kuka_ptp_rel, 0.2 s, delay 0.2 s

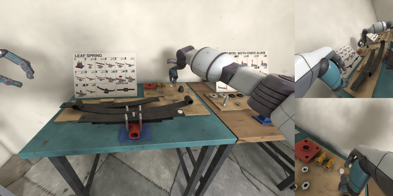R joints 124 30 -79 54 68 -63 25, 1062 -253 56, -1 0 -100, 100 1 -1, 14, tips 24 34 133, 26 82 135, 9 55 93. L joints -26 98 76 93 136 -54 -37, 735 466 232, 21 -40 -89, -70 57 -42, 26, tips 21 -35 153, 30 -81 154, 6 -81 154. Torso joints 281. Base. Head -4 31. Camera 268 -6 403, 85 -6 -52, -7 -100 0

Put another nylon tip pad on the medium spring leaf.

R: PTP_REL {A1 -0.39, A2 -0.85, A3 0.22, A4 -1.80, A5 0.09, A6 0.62, A7 -0.97}
R: GRIP(13.6)
L: GRIP(26.1)
